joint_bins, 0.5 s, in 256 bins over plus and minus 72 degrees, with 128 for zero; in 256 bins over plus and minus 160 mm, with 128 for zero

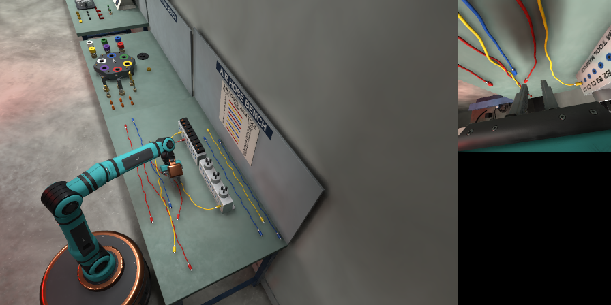R joints -12 0 107 -37 92 119, 602 -25 100, -14 -65 -75, 98 -21 0, 26. Base. Camera 204 -811 1450, 45 45 -77, 78 -62 9

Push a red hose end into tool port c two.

144 129 130 136 137 145 61 128 128 128
